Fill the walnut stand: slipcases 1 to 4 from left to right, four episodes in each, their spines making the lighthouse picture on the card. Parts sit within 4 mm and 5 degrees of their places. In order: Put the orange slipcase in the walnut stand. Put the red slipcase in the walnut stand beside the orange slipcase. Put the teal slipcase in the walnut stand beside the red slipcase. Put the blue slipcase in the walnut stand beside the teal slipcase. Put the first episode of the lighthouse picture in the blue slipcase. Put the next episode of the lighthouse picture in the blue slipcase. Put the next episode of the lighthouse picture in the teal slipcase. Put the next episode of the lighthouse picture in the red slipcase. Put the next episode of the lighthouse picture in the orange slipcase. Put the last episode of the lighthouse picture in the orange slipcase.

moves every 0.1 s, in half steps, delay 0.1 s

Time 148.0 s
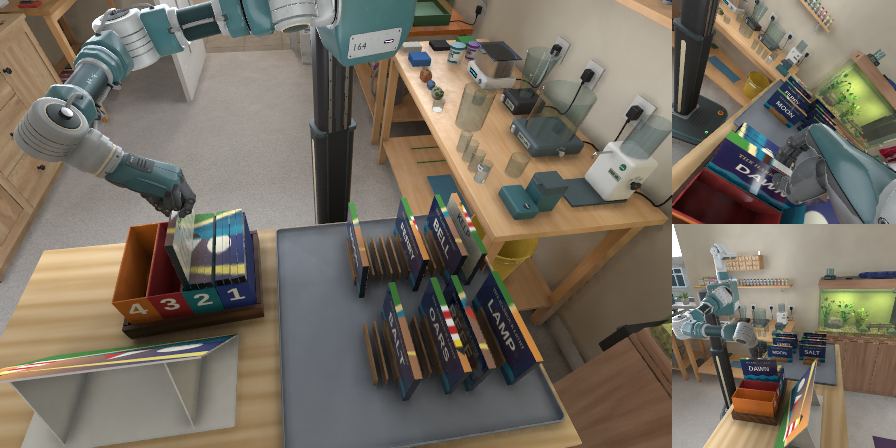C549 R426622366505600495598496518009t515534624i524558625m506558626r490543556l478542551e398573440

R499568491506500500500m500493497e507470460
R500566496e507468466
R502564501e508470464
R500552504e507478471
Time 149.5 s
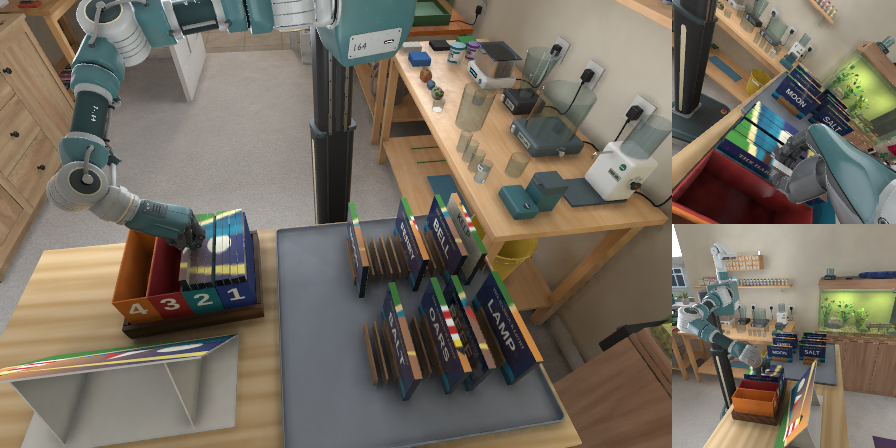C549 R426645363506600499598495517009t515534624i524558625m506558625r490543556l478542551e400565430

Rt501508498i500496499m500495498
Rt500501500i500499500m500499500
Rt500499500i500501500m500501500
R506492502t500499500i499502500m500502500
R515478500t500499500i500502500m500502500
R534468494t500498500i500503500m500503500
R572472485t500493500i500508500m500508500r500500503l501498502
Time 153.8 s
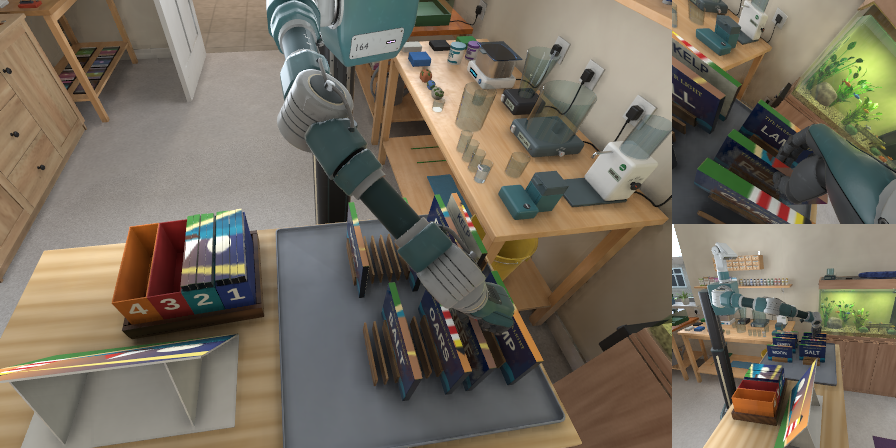C549 R569651325500600500599500514009t515535623i523560625m506559624r490540564l479539557e494573375

R499420502500502500500l501501498
R499386502r500500497l500500498
R499368504l500500498
R487360506m500488495r500500497l500500498
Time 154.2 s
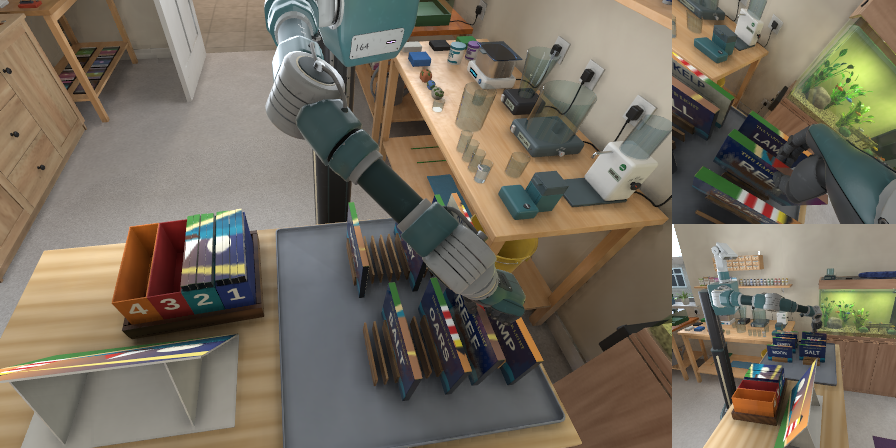C549 R569637325500600500599500513008t515536623i523559624m506559624r490540561l479540555e490564374

R470368512
R433396519t502522491i499488496r500501498l500501498
R399430527
R374466532e377464518
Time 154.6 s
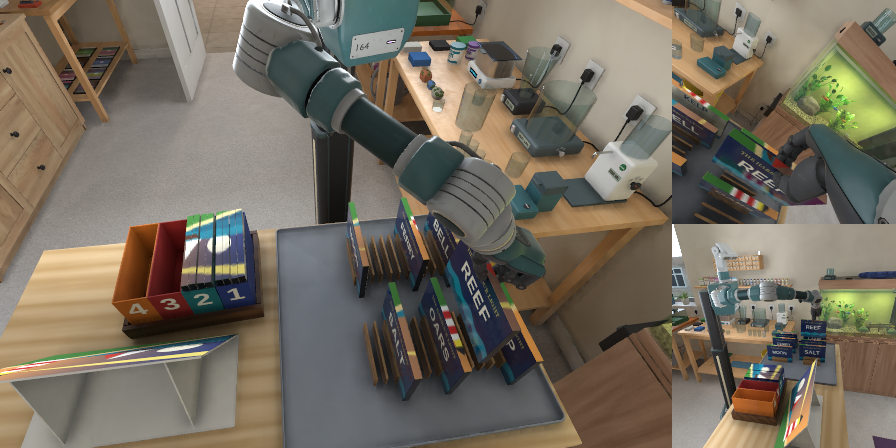C549 R563612327500600500599500513008t516536623i523559624m507559625r491540558l479540552e479548374

R364488535500498500500t502521492i498490496m498489495r499501499l500501499e376478527
R363498537t502520492
R366500536t501519493r499501499
R366500536499498502500i498490497m500490495r500502499
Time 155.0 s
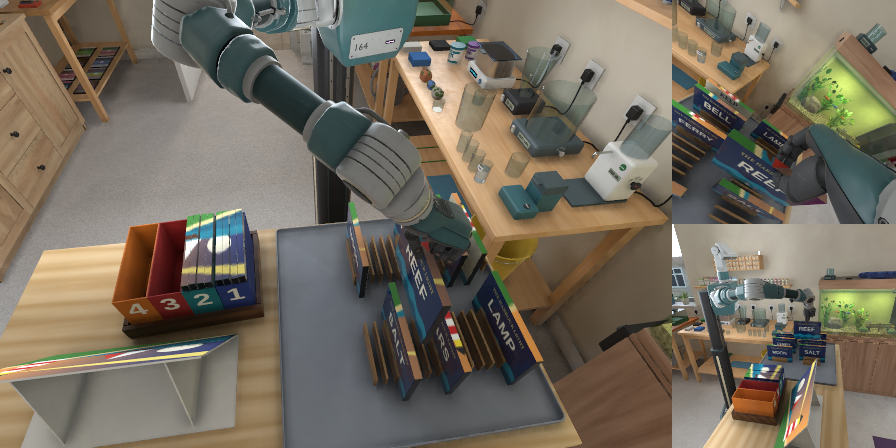C549 R536607333501600499599500513008t515536623i523559625m506559625r490542556l478542551e453542380

R365500537
R363500537499498502500
R363500537e401538566
R364500535499496502500e407546573
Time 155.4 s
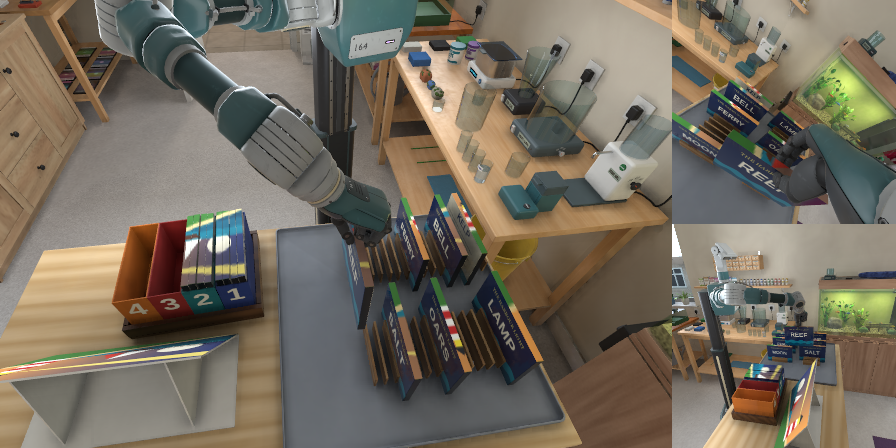C549 R509608340500600498599500514008t515535624i523559625m507559625r490543556l478542551e430544391

R364500535t501518494i499491497m499491496e416546577
R364498535i499492497e426542580
R364498535t501517494
R364498535499498502500
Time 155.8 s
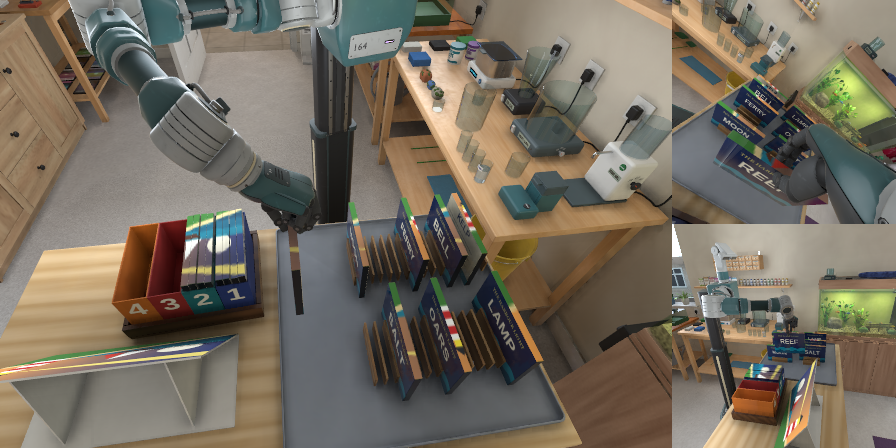C549 R482608347500600497599500516009t515535624i523559625m506559625r490543556l478542551e412553407

R362500534t501516494m499492496
R362498534499498502500i499493497
R362498534
R363498537499496502500i499492497e480542557
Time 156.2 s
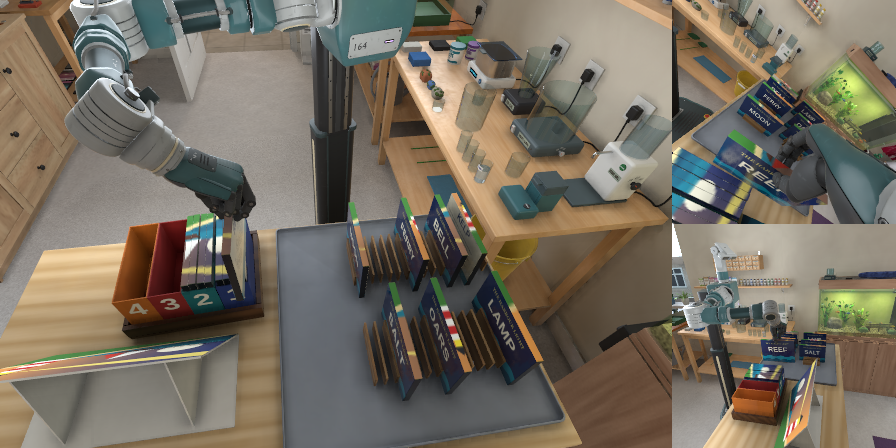C549 R454608353500600496599501517009t515535624i523559625m506559625r490543556l478542551e402562423

R363500537t501518493i499491497m500491496
R367504534t501519493
R374512532
R411528523m500490495
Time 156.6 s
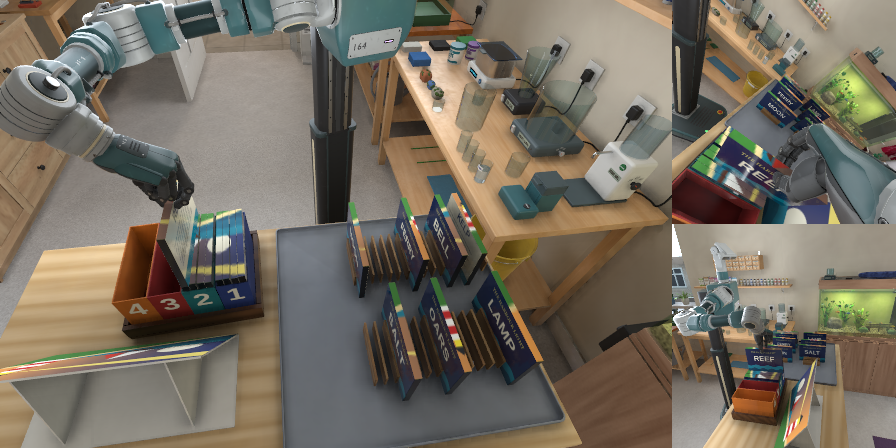C549 R427608360500600495598501518009t515535624i524559625m506559625r490543556l478542551e399569434

R454540514t501518493
R484532507
hold
hold
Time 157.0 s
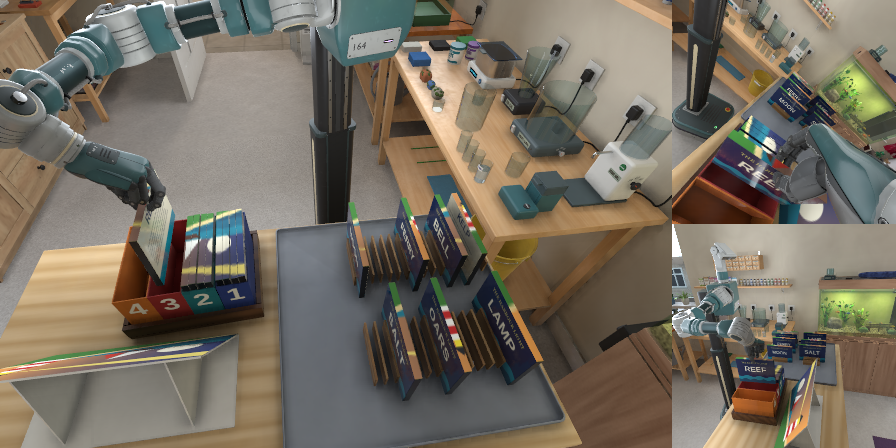C549 R415615363500600496598501518009t515535624i524559625m507559625r490543556l478542551e398570437

R501498503
hold
hold
R507506503499498497500
R513512505495498496500
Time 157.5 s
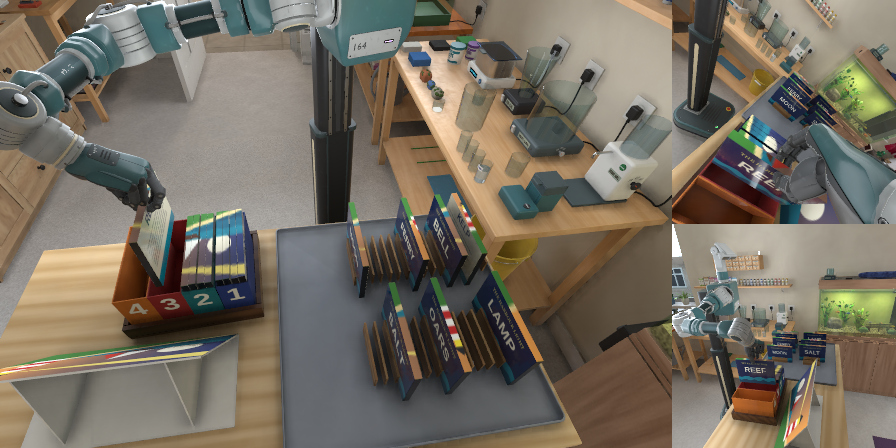C549 R415615363499600496598502518009t515535624i524559625m507559625r490543556l478542551e398570437

R515512506495498496500e500514504
R510506506497500497500e500510504
R507508505e501504498
R504514506
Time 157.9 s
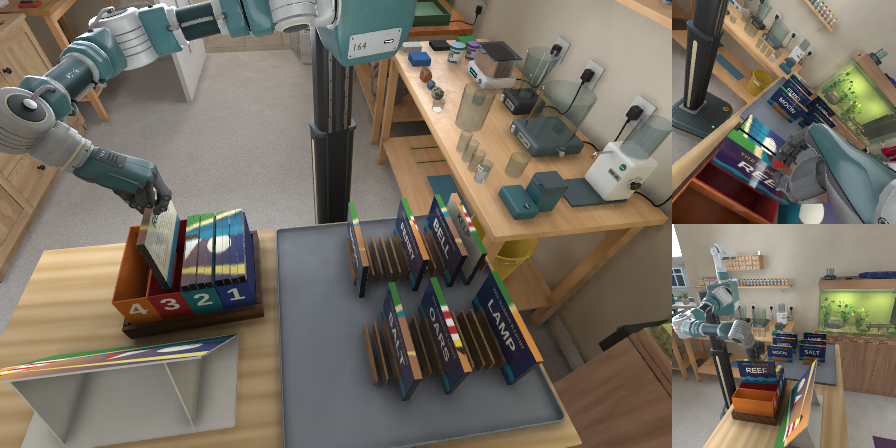C549 R417617363502600493598499520009t515535624i524559625m507559625r490543556l478542551e398572438

R503518510
R503524510
R506540502504500500500
R509556493507498498500
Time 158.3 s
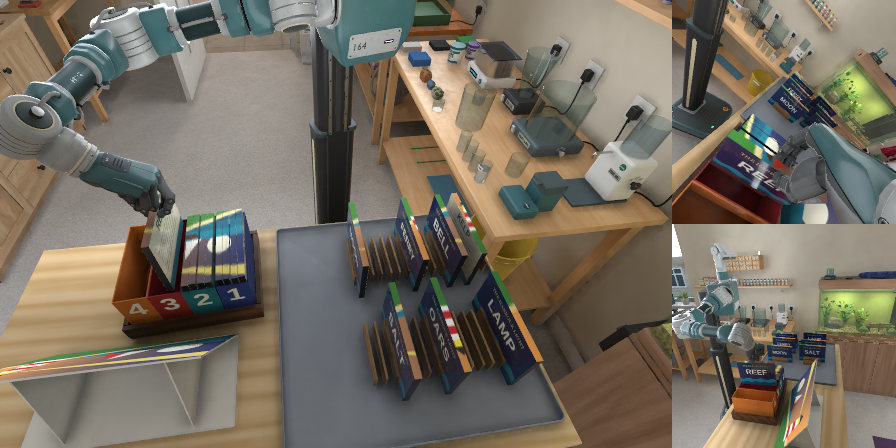C549 R417621364502600493598499519009t515535624i524559625m507559625r490543556l478542551e398573439

R509564488508500497500e507466454
R506566491506500496500e509462454
R503568499503500497500t502517493e510468457
R501564503e511480461
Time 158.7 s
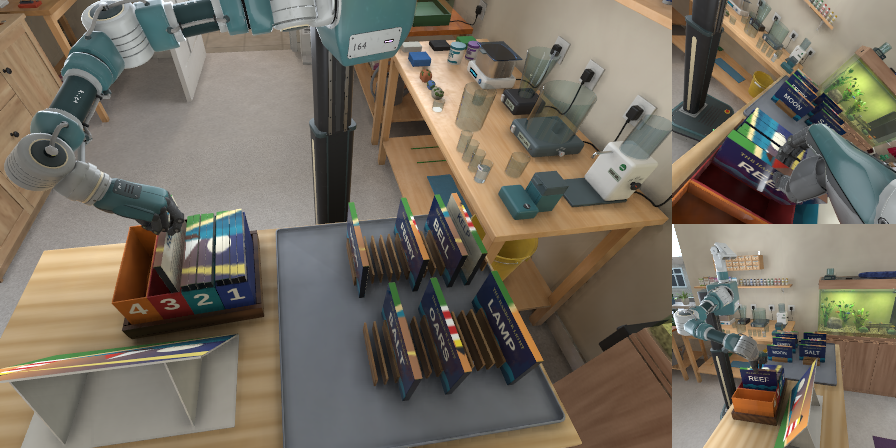C549 R418633362504600499598496520009t515535624i524559625m507559625r490543556l478542551e399567433

R500548504499500497500e509486467
R501528503
R503512503t502519493m499490495
hold
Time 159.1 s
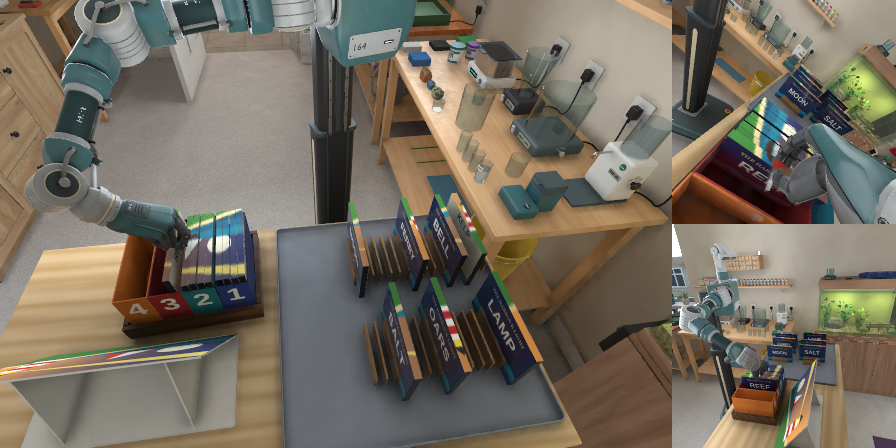C549 R418644362506600499598494520009t516535623i524559625m507559625r490543556l478542551e401564427

hold
R500496504
hold
R500498504t501510497i499495499m499495498
R503500503t499500500i500499500m500499500
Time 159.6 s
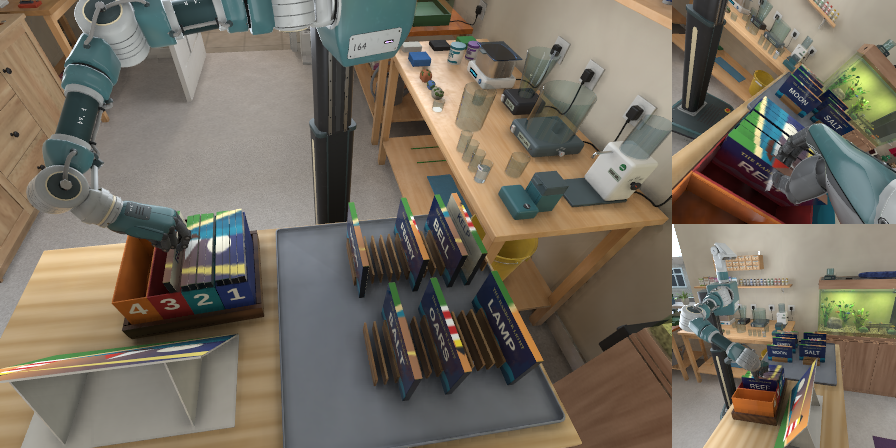C549 R418644362506600499598494520009t516535623i524559625m507559625r490543556l478542551e401564427

R503498503501500498500t500499500i500501500m500501500
R503494503t500499500i500502500m500502500
R509484506500500500500t500499500i500503500m500502500
R523472507t500498500i500503500m500503500
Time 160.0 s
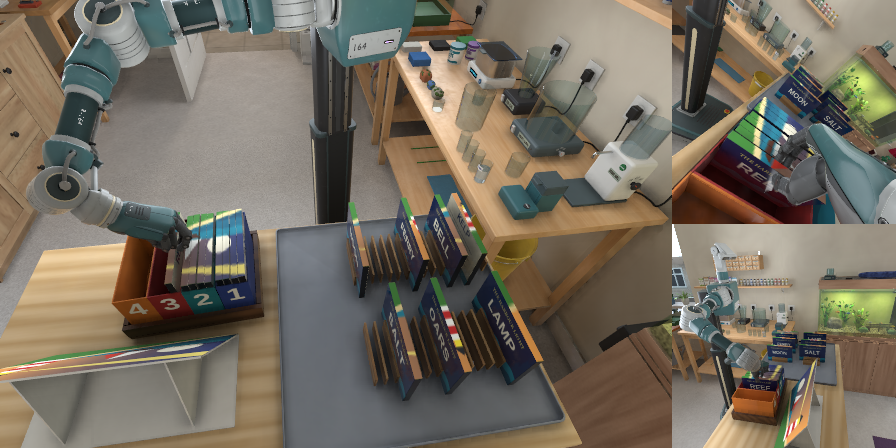C549 R419644362507600499598493520013t515533624i524561625m507561625r490543556l478542551e401564427

R553468512500488500500t500492500i500508500m500509500r500498504l500499503
R592476517500470500500t500492500
R615488519500454500500i500506500r500498507l501498506
R616494517500444500500t500497500r500500504l500499503
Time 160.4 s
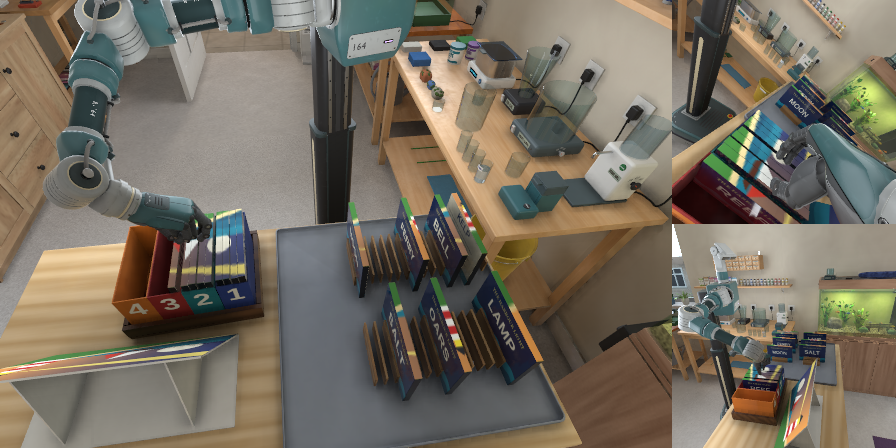C549 R431639364506600500594494532028t515526624i524568625m507569625r490541559l478541553e400564428

R605498517502438501500m500501500r500500504l500500503
R600498518500434500500r500500502l500500502
R599498517500434500500r500500502
R599496517500434500500r500500502
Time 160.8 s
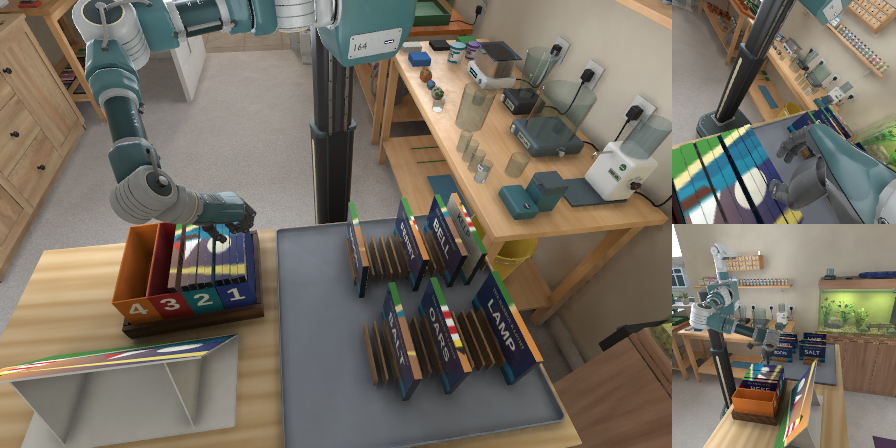C549 R452639367505600502572495569031t515524624i524570625m507570625r490541564l478540558e406562417

R599498517500436500500l500500501
R600498520500436500500r500499501
R600498520498436499500
R600498518498436499500
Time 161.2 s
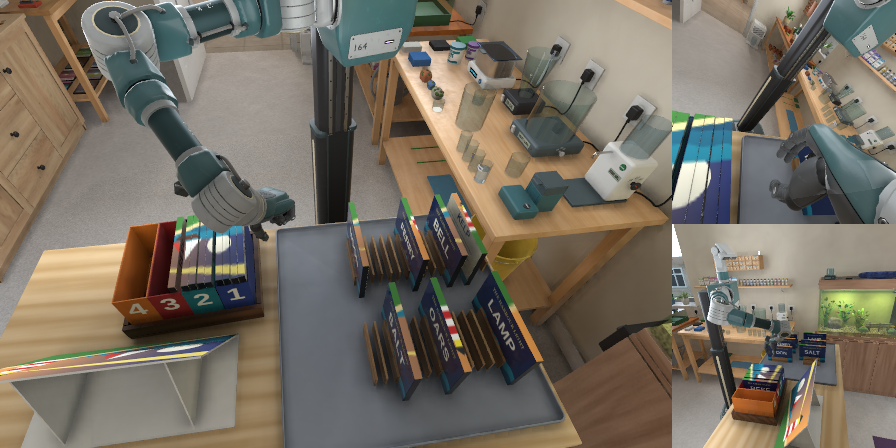C549 R472639370503600504535496594031t515524624i524570625m507570625r490541566l478540559e417560401

R600500518500436500500l501499501e591490426
R600498518500434500500
R600496518498434499500
R600498520498436499500
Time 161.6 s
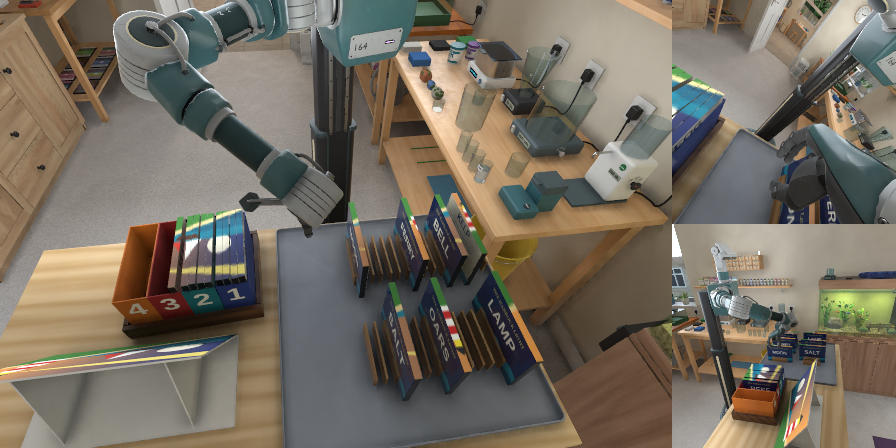C549 R492639373501600504489497599031t515524624i524570625m507570625r490540566l479539560e434558386

R598500519498436499500
R599498517498436499500
R599498517498436499500e622494468
R600498518498436499500e627488477
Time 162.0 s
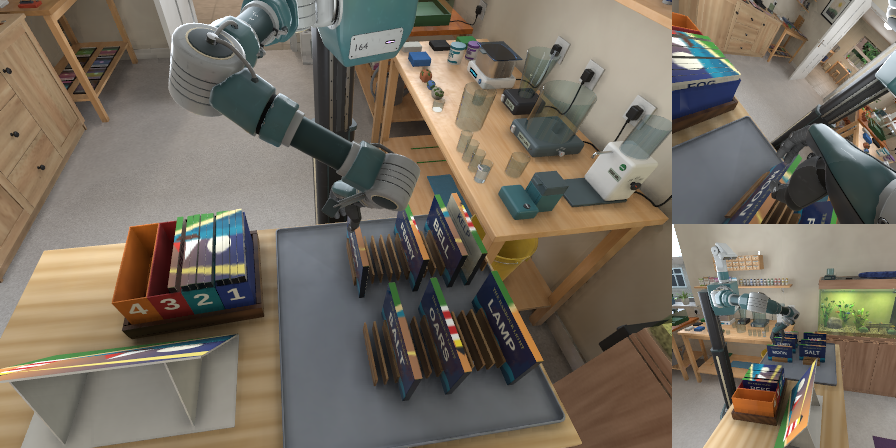C549 R512639376499600502447498585031t515524624i524570625m507570625r490540566l479539560e456558376

R600498518499436497500e625488487
R598500519499436497500e622496496
R598500519498436499500
R599498517498436499500
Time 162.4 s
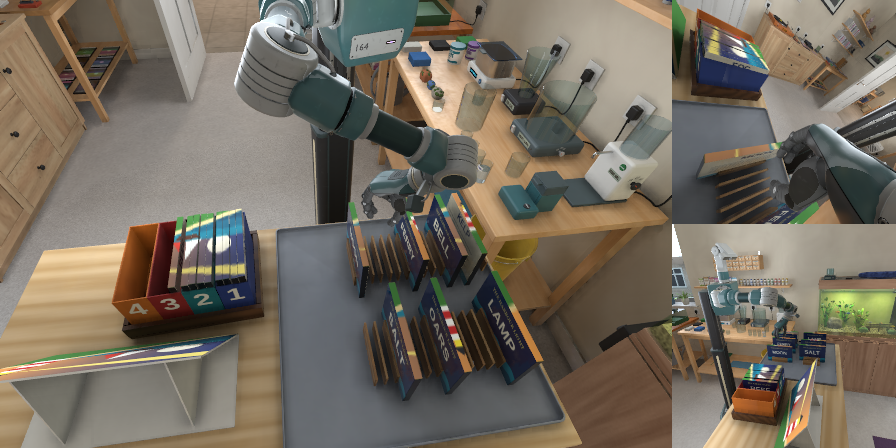C549 R532639379499600502416499553031t515524624i524570625m507570625r490540566l479539560e481556373

R600500518499436497500
R600502520499434497500
R604506519499438497500
R614512521498444499500
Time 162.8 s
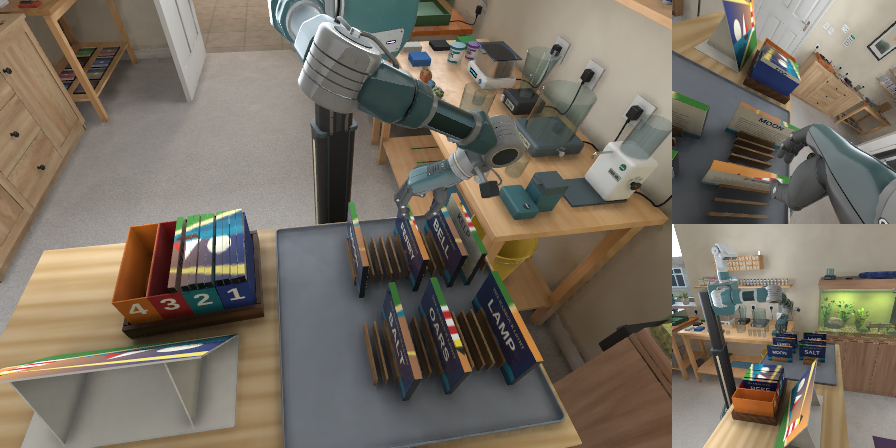C549 R552639382500600501401500511031t515524624i524570625m507570625r490540566l479539560e503557376

R608520521498460499500
R583528518499478497500
R548526510e529566518
R518516503e500554504
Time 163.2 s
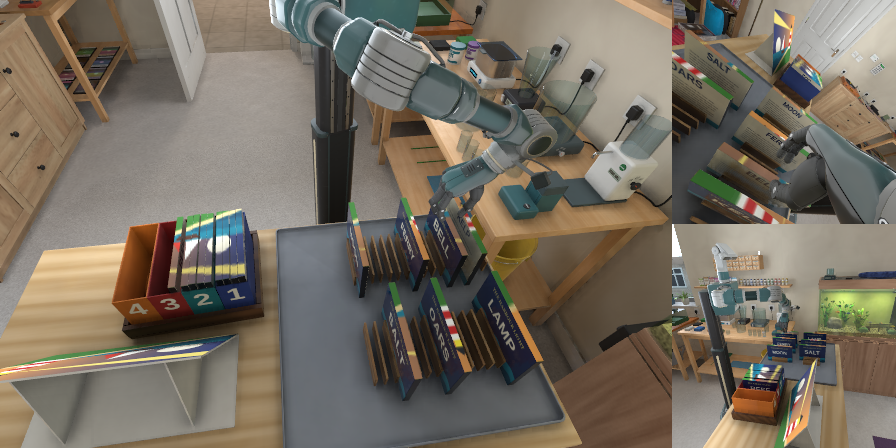C549 R571644385500600500401500487031t515524624i524570625m507570625r490540566l479539560e523561385

R500506500e496532499
R496498499498500499500
hold
R501500503t500501500i500498500m500498500
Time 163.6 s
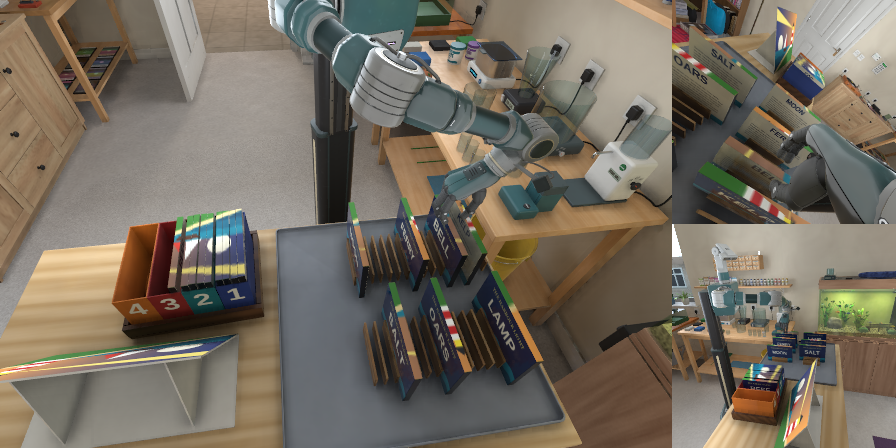C549 R572645385500600500401500487031t515524624i524570625m507570625r490540566l479539560e523568385

R499526504t500507500i500492500m500492500e499534504
R496546505t500510500i500489500m500488500e495558507
R496540505t500510500i500489500m500489500e493550506
R499516504t500505500i500495500m500495500
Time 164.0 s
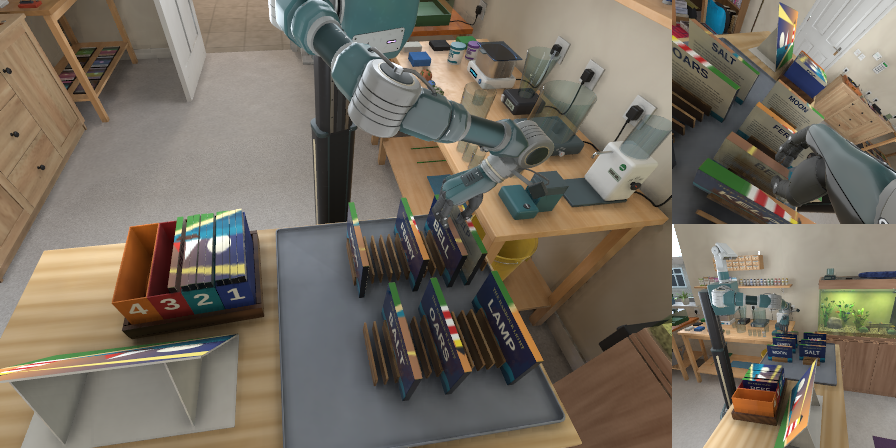C549 R572650385500600500401500487015t515531624i524562625m507561625r490540566l479539560e522574385

Rt500498500m500499500
Rt501508497i499496498m499496498r500500499l500500499
R499496502t502518493i498492496m499491495r500500497l500500497
R499486502t502524491i498490496m499489495l501500497e496508499
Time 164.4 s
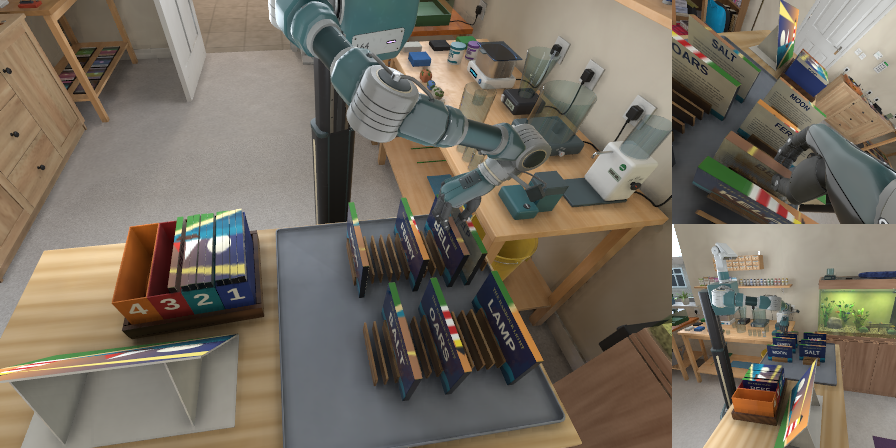C549 R572651385500600500401500487010t515533624i524558625m506558625r490540565l479539559e522576386

R499456502t502523491i498489496m499489495r500500497e490502494
R501424503t502524491m499489495r500500497l501501497e489476489
R502390501i498487496m499487494e497418486
R500372500t503523491i498488496m500488494r500500497l500500498e503380488
